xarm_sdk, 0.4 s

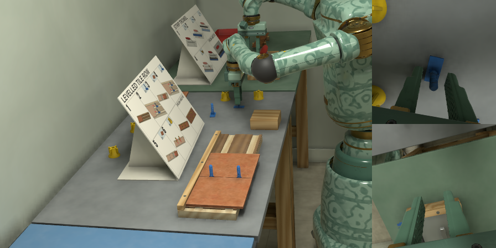R 400 -231 147, 0 0 -100, 97 -26 0, 26. L 486 -9 32, 0 0 -100, 23 97 0, 30. Base. Camera 602 2054 799, 4 -92 -38, -99 0 -10
right.set_servo_cartesian([399.6, -231.5, 147.1, 179.8, -0.1, 75.2])
right.set_gripper_position(202)
left.set_servo_cartesian([485.9, -8.6, 32.1, -180.0, 0.1, 166.6])
left.set_gripper_position(234)
base.move(0.0, 0.0, 0.0)

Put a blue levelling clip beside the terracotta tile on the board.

right.set_servo_cartesian([399.6, -231.5, 147.0, 179.8, -0.1, 75.2])
left.set_servo_cartesian([486.3, -8.9, 32.6, -180.0, 0.2, 166.6])
left.set_gripper_position(2)
